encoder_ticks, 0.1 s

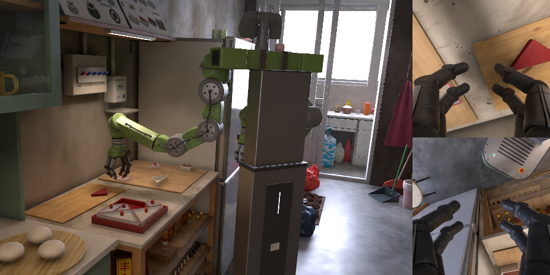R joints -12 -51 71 97 70 -159 -36, 326 -146 109, 0 0 -100, -46 89 0, 60, tips 18 -38 147, 18 37 147, -18 37 147, -18 -38 147. L joints 49 2 46 64 122 145 4, 373 540 75, -1 0 -100, -36 93 1, 36, tips 18 26 146, 18 -26 146, -18 -26 147, -18 25 147. Torso joints 700. Base. Camera -1296 929 616, 87 -45 -20, -45 -89 5
1915,1467,2861,3146,2841,240,1641,60,18,-38,147,18,37,147,-18,37,147,-18,-38,147,2608,2065,2568,2776,3433,3697,2095,36,18,26,146,18,-26,146,-18,-26,147,-18,25,147,700,0,0,2048

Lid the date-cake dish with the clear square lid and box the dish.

1915,1467,2861,3145,2841,240,1641,60,18,-38,147,18,38,147,-18,38,147,-18,-38,147,2538,2159,2477,2768,3455,3677,2300,36,18,25,146,18,-27,146,-18,-25,147,-18,26,147,700,0,0,2048
